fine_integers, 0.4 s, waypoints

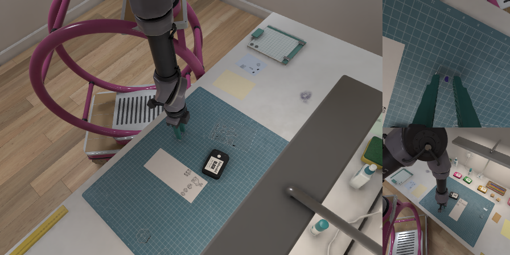R 270 -510 25, 0 0 -100, 43 90 0, 22. Camera 350 -1023 857, -4 54 -84, 100 -5 -8
26997,-51011,2470,-6975,-30626,-45,2232

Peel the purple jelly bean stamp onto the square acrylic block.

27020,-50974,5877,-6946,-30597,-46,6032
